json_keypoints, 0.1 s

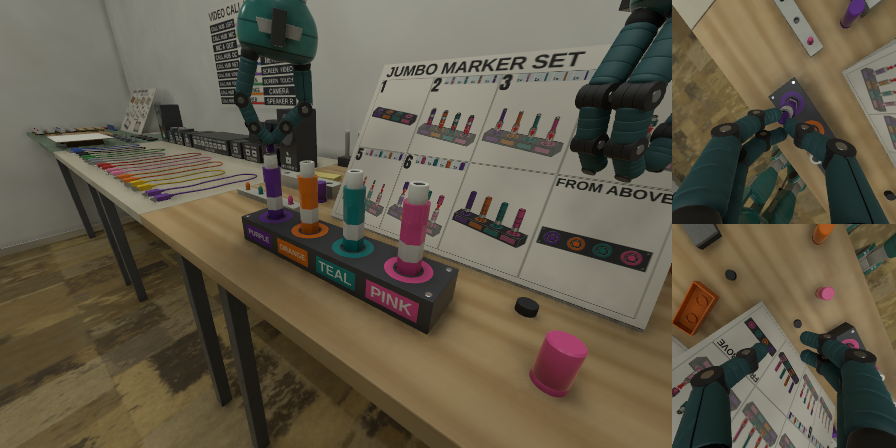R 496 18 168, 0 0 -100, -84 55 0, 35, tips 0 -27 146, 12 26 147, -12 26 147. L 417 377 166, -4 23 -97, 76 -62 -18, 0, tips 0 8 145, 12 -10 147, -12 -3 145. Base. Head 40 25. Camera 175 59 208, 70 58 -42, 64 -77 0
{"right": {"points": [495.8, 17.9, 287.9, 519.5, 2.5, 168.0, 473.1, 32.7, 167.8], "thumb": [0.0, -26.6, 145.6], "index": [11.5, 25.6, 146.8], "middle": [-11.5, 26.1, 147.0]}, "left": {"points": [421.4, 349.0, 282.4, 424.6, 370.7, 164.0, 409.3, 383.1, 167.6], "thumb": [0.0, 8.0, 145.0], "index": [11.5, -10.5, 147.1], "middle": [-11.5, -3.0, 144.5]}, "base": [0.0, 0.0, 0.000], "head": [0.697, 0.429]}

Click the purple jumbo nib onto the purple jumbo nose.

{"right": {"points": [495.8, 17.9, 287.9, 519.3, 2.6, 168.0, 473.2, 32.6, 167.7], "thumb": [0.0, -26.4, 145.5], "index": [11.5, 25.7, 146.7], "middle": [-11.5, 26.2, 146.9]}, "left": {"points": [421.7, 348.7, 276.3, 424.6, 370.7, 158.0, 409.3, 383.1, 161.6], "thumb": [0.0, 2.0, 142.7], "index": [11.5, 0.3, 142.3], "middle": [-11.5, -2.2, 144.1]}, "head": [0.695, 0.429]}
